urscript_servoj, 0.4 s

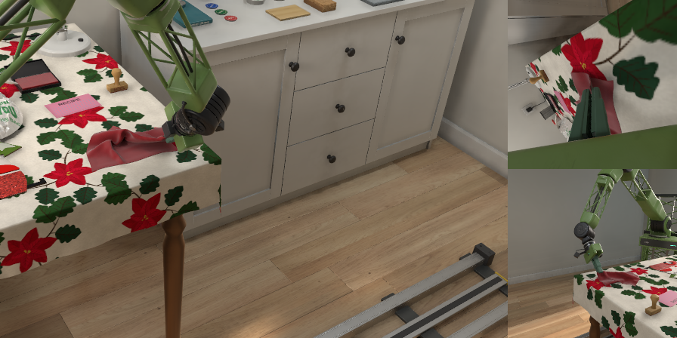R joints 15 53 98 73 45 -48, 954 -69 783, 33 61 -72, -35 -63 -70, 2. Torso joints 580. Camera -146 -850 1645, 74 36 -57, 49 -87 8
servoj([0.2599, 0.9260, 1.7137, 1.2815, 0.7839, -0.8429])
rq_move(250)
set_torso([0.580])

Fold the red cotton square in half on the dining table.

servoj([0.2669, 0.9354, 1.7190, 1.3083, 0.7933, -0.8773])
rq_move(254)
